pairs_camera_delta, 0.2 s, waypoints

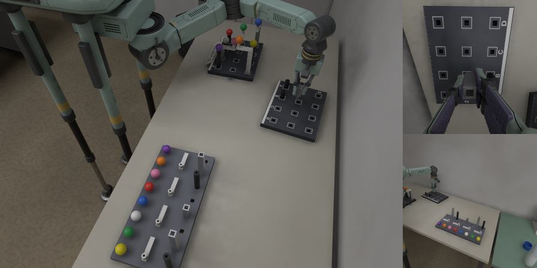R 363 -165 1119, 1 63 78, -92 -30 25, 17. Base. Camera 876, -1 -63 -78

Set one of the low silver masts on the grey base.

position x=+14 y=+0 z=+23 rotation rx=+0.2 ry=+0.3 rz=-0.3 grip=-17 | base forward=+0 left=+0 turn_left=+0.0
